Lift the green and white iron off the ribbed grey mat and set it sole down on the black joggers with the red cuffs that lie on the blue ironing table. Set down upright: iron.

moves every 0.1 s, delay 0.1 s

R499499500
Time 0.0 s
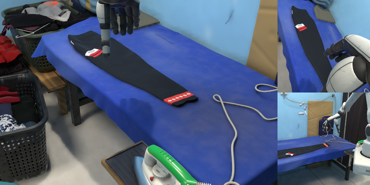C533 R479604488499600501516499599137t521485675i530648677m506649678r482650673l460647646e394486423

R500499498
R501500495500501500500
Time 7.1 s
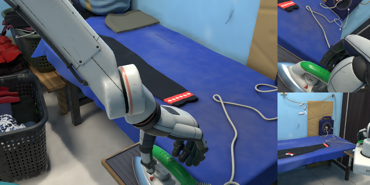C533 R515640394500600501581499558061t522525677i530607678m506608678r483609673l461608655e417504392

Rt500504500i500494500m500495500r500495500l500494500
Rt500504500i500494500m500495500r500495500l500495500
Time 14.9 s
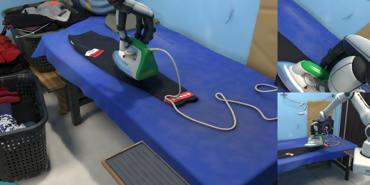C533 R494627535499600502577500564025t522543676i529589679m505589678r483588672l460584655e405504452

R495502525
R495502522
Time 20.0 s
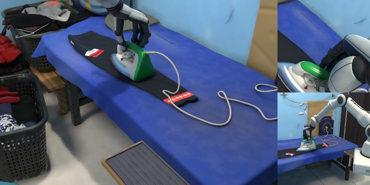C533 R491640554500600502576499565027t521541677i529589679m505589678r482589672l460584655e407519465

Rt500499499i500502499m500502499r500503500l500503500
Rt500498500i500502500m500503500r500503500l500503500
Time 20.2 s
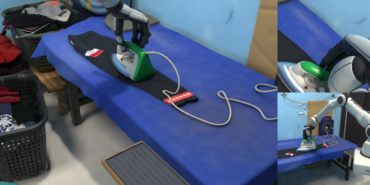C533 R491640553500600501576499565030t521540677i529591679m505590678r482590672l460586655e407519465

Rt500494500i500508500m500507500r500507500l500511500
Rt500489500i500512500m500512500r500512500l500514501
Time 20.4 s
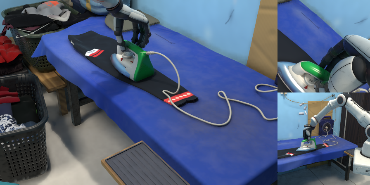C533 R490640553500600501576499565032t521539677i529592678m505592678r482592672l460588655e407519465

Rt500485500i500516500m500515500r500514500l500517501
Rt500489500i500512500m500512500r500513500l501517500
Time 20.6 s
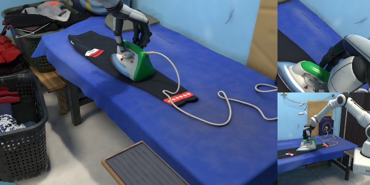C533 R490640553500600501576499565047t521532677i529600678m505600678r482600672l460598655e407519465

hold
hold
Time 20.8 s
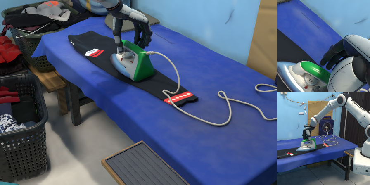C533 R490640553500600501576499565063t521524677i529608679m505608678r482608672l461609655e407519465

Rm501501500l500502500
hold
R500498500t500497500i501503500m500503500r500503500l500503500
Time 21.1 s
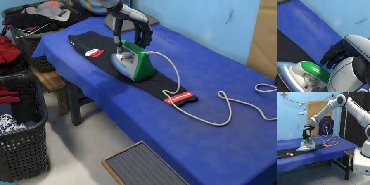C533 R490640553500600501576499565065t521523677i529610678m506609678r482610672l461613655e407519465

R499496499t500495500i501506500m500506500r500506500l500506500
R499493499t500497500i500503500m500503500r500503500l500504500
